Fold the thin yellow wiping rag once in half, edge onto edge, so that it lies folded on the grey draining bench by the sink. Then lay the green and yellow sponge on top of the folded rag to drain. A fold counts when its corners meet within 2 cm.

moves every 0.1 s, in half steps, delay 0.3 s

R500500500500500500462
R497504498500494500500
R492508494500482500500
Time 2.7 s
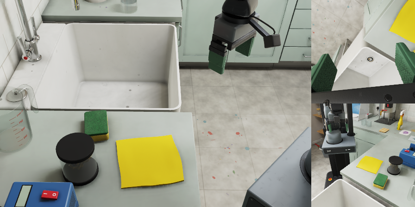C542 R544617417501600500428500431094e615550374

R484514491502474501500
R479520487502468501500
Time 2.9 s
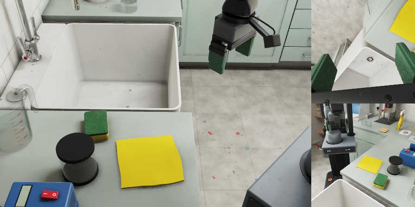C542 R544617417501600500428500430094e615550374

R479524485502464501500
R476524485502464501500
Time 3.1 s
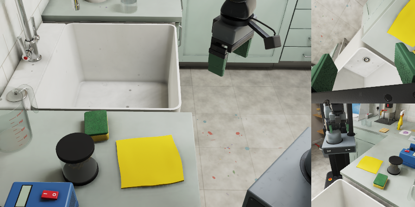C542 R543618416501600500434500425088e615550374

R476524485502464501500
R476524485502462501500
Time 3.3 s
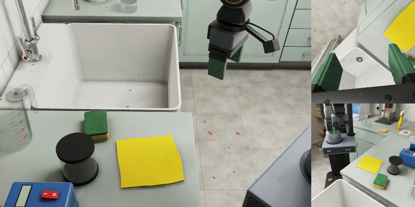C542 R540620415500600501445501417070e614550375

R479524485502464501500
R479522485502464501500
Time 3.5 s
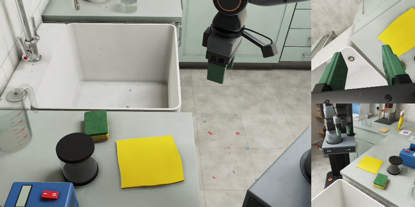C542 R538623413500600501457501410056e612550376

R476522485502464501500
R476524485502464501500
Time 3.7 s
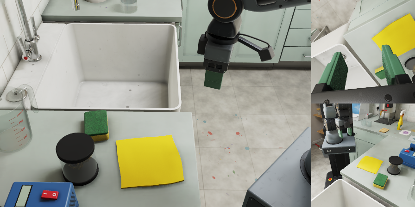C542 R535626411499600502471502404056e610550377

R478524486502464501500
R479524485502464501500
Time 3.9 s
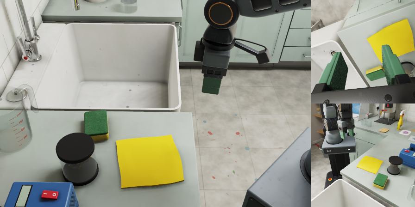C542 R533628409499600502484502401056e609550378

R477524484500464500500
R477524484500464500500
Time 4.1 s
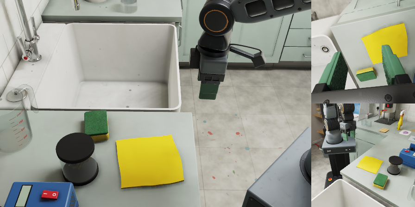C542 R530631408498600503498503400056e606550379

R478524486502464501500
R478524486502464501500
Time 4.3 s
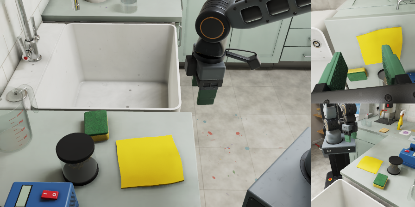C542 R528634406498600503512503401056e604550379

R478524486500466503500
R479526485500466503500
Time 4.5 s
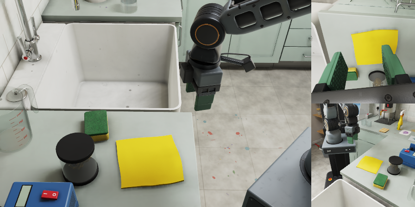C542 R525637404497600503526503403056e601550380

R479526485502464501500
R479526487502464501500
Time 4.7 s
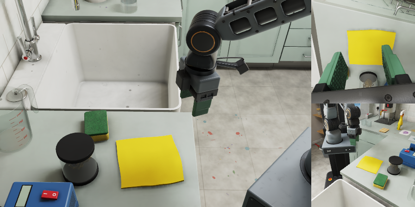C542 R523639403497600503539504408056e598550381

R479528487502464501500
R482528487502464501500
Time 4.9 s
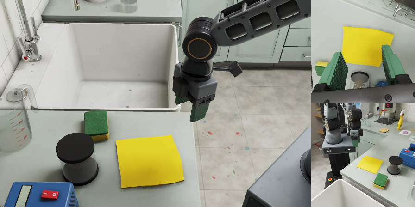C542 R521642401495600502551504414056e596551381

R484530488502464501500
R484530491502464501500
